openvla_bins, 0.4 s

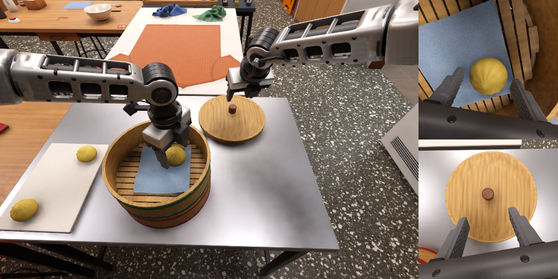R 95 -134 611, -9 24 97, 98 -17 13, 60. L -90 35 523, 0 64 77, 52 -66 55, 70. Base. Head 2 50. Camera 1323, 0 -64 -77

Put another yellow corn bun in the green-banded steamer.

128 128 128 128 128 128 140 128 110 106 128 128 128 163 128 128 128 128 128
